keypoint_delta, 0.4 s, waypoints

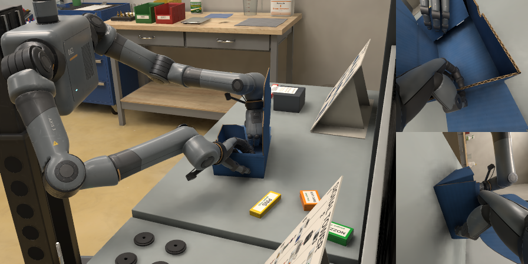R 112 639 1171, 72 68 16, 5 -27 96, 39, tips 15 24 123, 27 82 125, 6 78 124, -15 75 121. L 156 675 1376, 2 94 34, -5 -34 94, 0, tips 15 -29 109, 24 -43 102, 6 -45 63, -14 -43 56. Base. Camera 1477, -2 41 91, 100 5 0

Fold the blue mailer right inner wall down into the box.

R502502500501496515500505485t502507498i500494499m500500500r500501500 L508522506497496509498500501t503489496i500499503m500500500r500501500 B500500500
